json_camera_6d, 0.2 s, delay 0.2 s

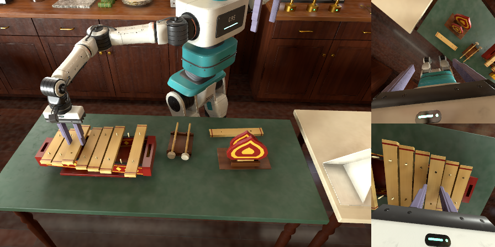R -436 71 1013, 0 74 68, -100 -3 3, 41. L 311 -400 1013, 0 74 68, -70 48 -53, 128. Base. Camera 871, 0 -74 -68
{"right": {"position": [-0.436, 0.071, 1.013], "rotation": [-0.037, 0.676, -0.736, -0.999, -0.027, 0.025], "gripper": 0.041}, "left": {"position": [0.311, -0.400, 1.013], "rotation": [0.719, 0.471, -0.511, -0.695, 0.484, -0.531], "gripper": 0.128}, "base": [0.000, 0.000, 0.000]}

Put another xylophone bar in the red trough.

{"right": {"position": [-0.437, 0.080, 1.022], "rotation": [-0.037, 0.673, -0.739, -0.999, -0.027, 0.025], "gripper": 0.031}, "left": {"position": [0.311, -0.400, 1.013], "rotation": [0.719, 0.471, -0.511, -0.695, 0.484, -0.531], "gripper": 0.128}, "base": [0.000, 0.000, 0.000]}
